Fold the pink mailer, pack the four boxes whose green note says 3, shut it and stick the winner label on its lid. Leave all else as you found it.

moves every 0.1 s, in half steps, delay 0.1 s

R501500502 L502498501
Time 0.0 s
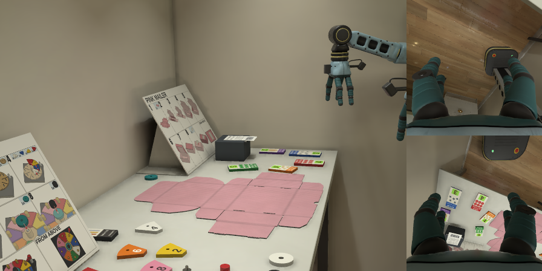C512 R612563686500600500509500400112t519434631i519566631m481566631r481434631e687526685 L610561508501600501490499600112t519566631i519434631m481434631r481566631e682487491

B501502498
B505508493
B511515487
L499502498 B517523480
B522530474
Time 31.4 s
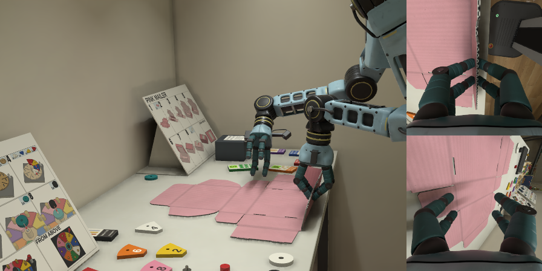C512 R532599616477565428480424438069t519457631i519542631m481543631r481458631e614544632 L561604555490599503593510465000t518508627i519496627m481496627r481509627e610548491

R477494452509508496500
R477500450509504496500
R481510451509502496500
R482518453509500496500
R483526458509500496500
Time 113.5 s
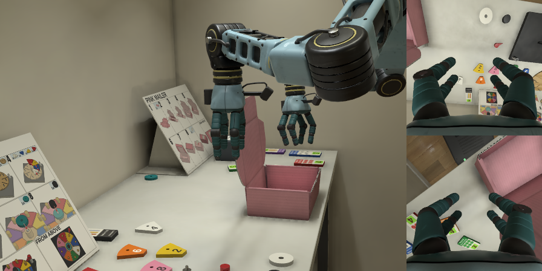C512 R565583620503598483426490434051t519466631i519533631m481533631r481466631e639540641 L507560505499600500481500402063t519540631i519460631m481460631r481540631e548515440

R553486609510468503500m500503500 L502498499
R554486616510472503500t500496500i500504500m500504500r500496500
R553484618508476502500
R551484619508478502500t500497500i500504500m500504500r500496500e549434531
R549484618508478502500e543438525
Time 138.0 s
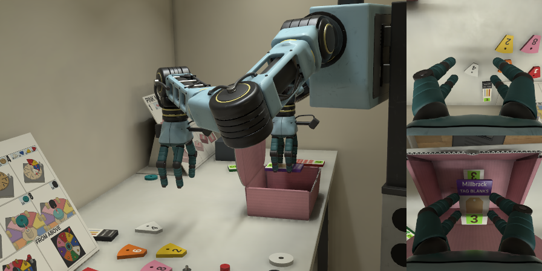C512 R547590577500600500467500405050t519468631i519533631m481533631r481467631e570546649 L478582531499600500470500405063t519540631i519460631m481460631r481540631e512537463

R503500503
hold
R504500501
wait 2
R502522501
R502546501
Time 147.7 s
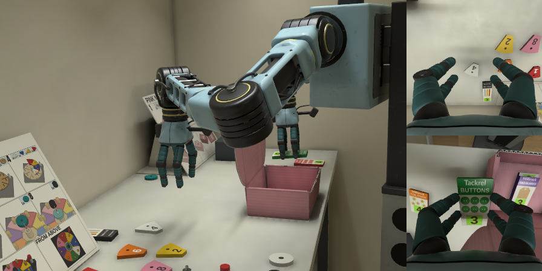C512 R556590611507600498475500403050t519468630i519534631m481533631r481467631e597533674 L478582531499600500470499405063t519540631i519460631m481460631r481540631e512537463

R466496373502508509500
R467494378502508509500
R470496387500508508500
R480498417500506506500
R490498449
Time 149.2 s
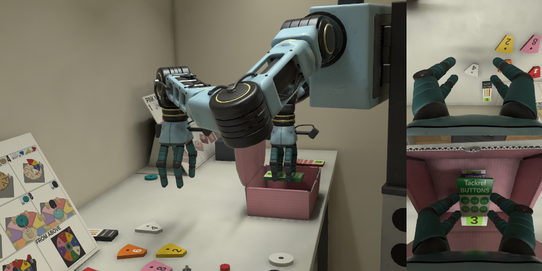C512 R547598577500600501467500406050t519468630i519534631m481533631r481467631e570546650 L478582531499600500470500405063t519540631i519460631m481460631r481540631e512537463

R504556501t500508499i500486498m500487498r500512498
R504532501t500503500i500495500m500495500r500504500
Rt500499500i500501500m500501500r500499500
R502504501t500497500i500503500m500503500r500497500
Rt500495500i500505500m500505500r500495500
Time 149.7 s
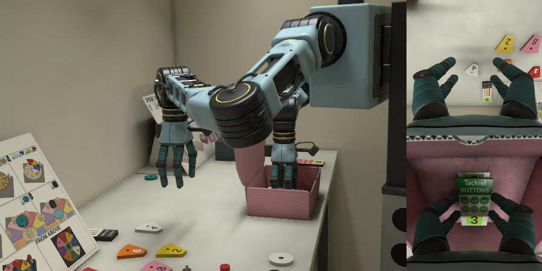C512 R547608577500600500467500405054t519466631i519536631m481535631r481465631e573550649 L478582531499600500470500405063t519540631i519460631m481460631r481540631e512537463

Rt500491500i500509500m500508500r500492500
Rt500493500i500505500m500506500r500494500
hold
R504498501t500499500m500501500 L498500501t500499500i500501500m500501500r500499500
R502484501 L474506503500498500500t500496500i500507500m500506500r500493500
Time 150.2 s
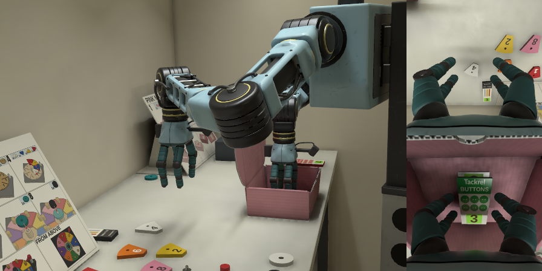C512 R547608577500600500467500405069t519458631i519542631m481542631r481458631e573550649 L478582531499600500470500405063t519540631i519460631m481460631r481540631e512537463

R502466501 L444514507t500499500i500501500m500501500r500499500
R503434505 L412524510500496500500
R507410519 L392528514500494500500t500501500i500498500m500499500r500502500
R515414550499500498500e509460546 L383532514499492502500
R522434581498500493500 L382532513499492502500
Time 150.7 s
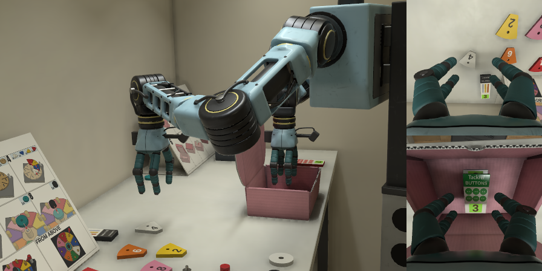C512 R547596579499600500467500405069t519458631i519542631m481542631r481458631e572547651 L462587532501600500473500404060t519538631i519462631m481462631r481538631e507541469

R531462607498500491500 L380532513499494504500
R536482619498500491500 L378528512499494504500
R536494625498500491500 L382526511501494504500
R536494627498500491500 L391524508501494504500
R535496629498500491500 L417518507
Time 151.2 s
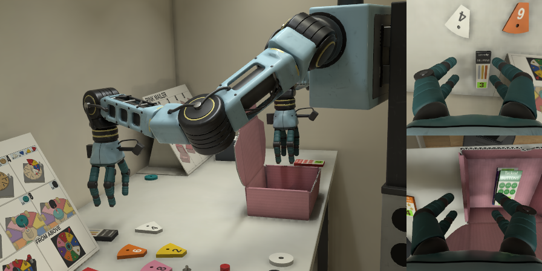C512 R553589603505600498468499405069t519458631i519542631m481542631r481458631e587538668 L435594535501600500478500403060t519538631i519462631m481462631r481538631e497545487

R536496627498500491500 L446512505499496504500
R536498621 L474504503
R533498608500500494500 L491500502
R525500578
R515500548501500496500
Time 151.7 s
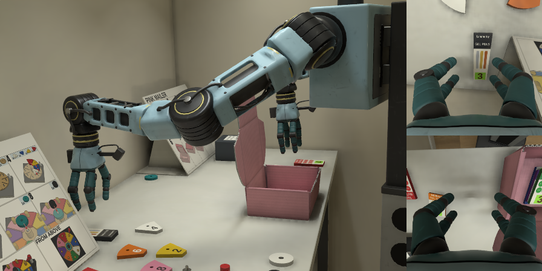C512 R560589629510599496468499405069t519458631i519542631m481542631r481458631e613527678 L426596536500600500480500402060t519538631i519462631m481462631r481538631e492543498

R506500523
hold
hold
hold
hold
hold
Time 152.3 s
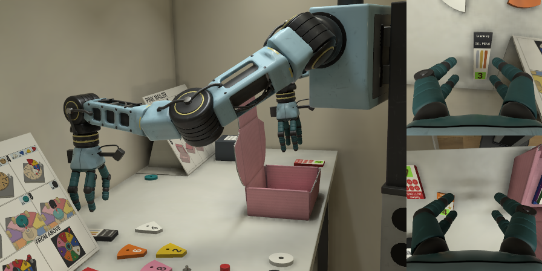C512 R561589633511599496468500405069t519458631i519542631m481542631r481458631e618524679 L426596536500600500480500402060t519538631i519462631m481462631r481538631e492543498

hold
hold
L502498501
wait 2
L502518492
L502540486
L502566480500502500500
L502580478
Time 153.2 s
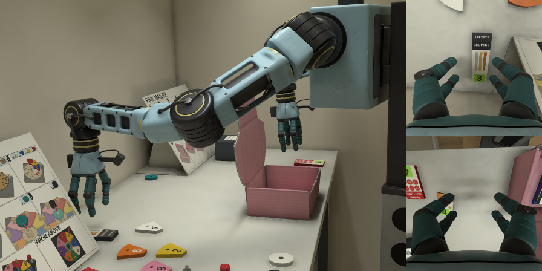C512 R561589633511599496468500405069t519458631i519542631m481542631r481458631e618524679 L426600535500600500480500402060t519538631i519462631m481462631r481538631e493543498

L501576482
L501560488
L502536494
L503520497
L502508499
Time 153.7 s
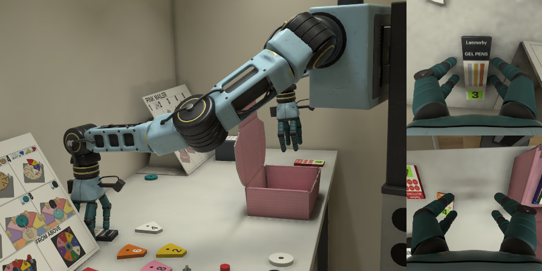C512 R561589633511599497468500405069t519458631i519542631m481542631r481458631e618524679 L425614532500600500479500402060t519538631i519462631m481462631r481538631e494546500

L502504499499500502500
hold
Lt500495500i500505500m500505500r500495500
hold
Lt500489500i500511500m500511500r500490500
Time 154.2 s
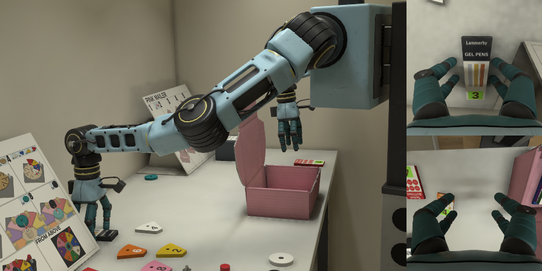C512 R561589633511599496468500405069t519458631i519542631m481542631r481458631e618524679 L425614532499600500479500402058t519537631i519463631m481463631r481536631e494547500

Lt500498500i500502500m500502500r500498500
Lt500493499i500511498m500511498r500489498
Lt500487497i500520495m500520495r500480495
Lt500483496i500525493m500525493r500476493
Lr500478494
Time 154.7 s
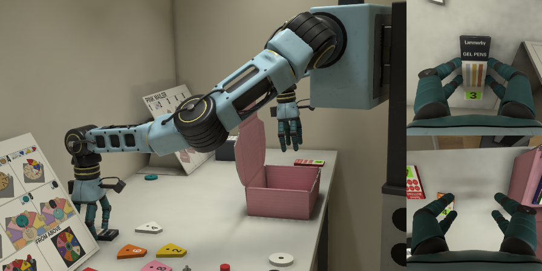C512 R561589633511599496468500405069t519458631i519542631m481542631r481458631e618525679 L425614532499600500479500402039t519528630i519473630m481472630r481527630e494547500

L502502499
L504496499t500488497
L508486502
L527466514500498500500
L552448523500496500500
L584448520500488500500
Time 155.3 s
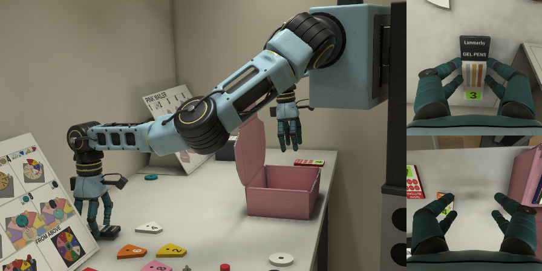C512 R561589633511599496468500405069t519458631i519542631m481542631r481458631e618524679 L428611533499600499479499402038t519527630i519473630m481472630r481526630e495547498

L605458510501478498500
L616474496501468498500
L618484487501460498500
L616490482501460498500
L607492483501462496500
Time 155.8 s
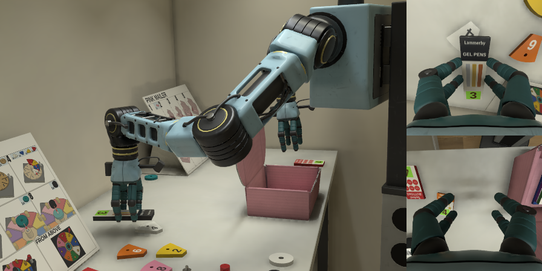C512 R561589633511599496468500405069t519458631i519542631m481542631r481458631e618524679 L450604534498600499500499400038t519527630i519473630m481472630r481526630e504549482

L581494488501472496500
L550498492501482496500
L524498495
L511500497499496498500
hold
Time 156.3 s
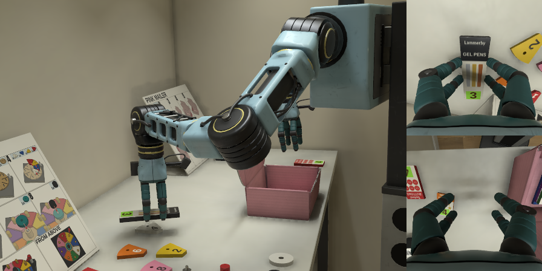C512 R561589633511599496468500405069t519458631i519542631m481542631r481458631e618524679 L463603532499600500516500401038t519527630i519473630m481472630r481526630e511549472

hold
L502498501
R502498501
R502492501e498488501 L502492501e501494502
R502480501e498476501 L502480499e501482502
R502466499e498462501 L501466498e502468501
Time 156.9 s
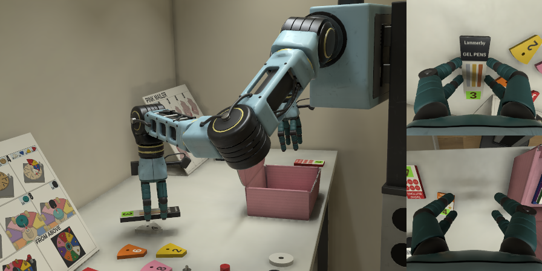C512 R561588633511599496468500405069t519458631i519542631m481542631r481458631e618524679 L463602532500600499516499401038t519527630i519473630m481472630r481526630e511549472

R502452499e500456500 L502452499e500456500
R502440499e500448500 L502438501e498448499
R502438499e500446500 L502436501e498446499
R502444499e498446499 L502442501e500448500
R502444501e498446499 L502444499e500448500
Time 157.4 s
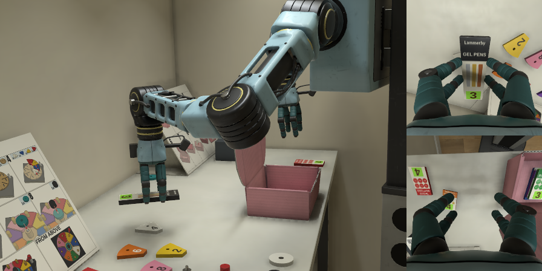C512 R561577633511599497468500405069t519458631i519542631m481542631r481458631e618514679 L463591532500600499516499401038t519527630i519473630m481472630r481526630e511539472

R502446501e498448499 L502446499e500448500
R502448501e498450499 L502448499e500448500
R502448499e498450499 L502448499e500448500
R502448499e498448499 L502448499e499448502
R502446499e498446499 L502446501e499448502
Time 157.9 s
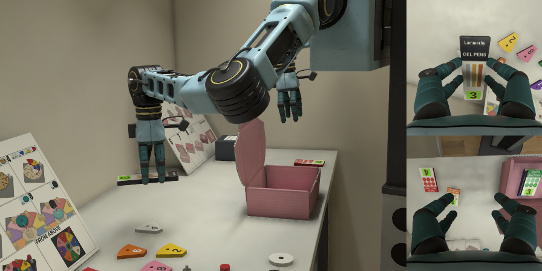C512 R561565633511599497468500405069t519458631i519542631m481542631r481458631e618503679 L463580532500600499516499401038t519527630i519473630m481472630r481526630e511528472

R502448499e498446499 L502446501e499448502
R502448501e498448499 L502446501e499448502
R502448501e498448499 L502446499e500448500
R502452501e498450499 L502450499e500450500
R502462499e498454499 L502460499e501454502
